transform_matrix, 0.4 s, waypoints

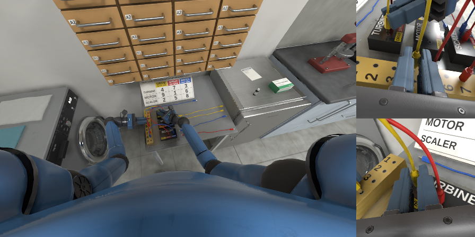R 580 112 70, 60 73 -31, 77 -64 0, 12. L 513 202 68, 17 -95 -25, -98 -18 0, 12. Base. Camera 97 -3 794, 50 -2 -86, -4 -100 0
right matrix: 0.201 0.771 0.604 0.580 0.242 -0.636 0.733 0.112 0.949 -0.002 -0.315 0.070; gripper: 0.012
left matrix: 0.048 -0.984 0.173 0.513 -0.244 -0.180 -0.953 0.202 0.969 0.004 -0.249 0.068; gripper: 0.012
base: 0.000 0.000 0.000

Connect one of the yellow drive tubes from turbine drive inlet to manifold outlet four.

right matrix: 0.213 0.772 0.599 0.580 0.254 -0.636 0.729 0.112 0.944 -0.003 -0.331 0.056; gripper: 0.000
left matrix: 0.048 -0.984 0.173 0.512 -0.251 -0.180 -0.951 0.202 0.967 0.002 -0.255 0.057; gripper: 0.000
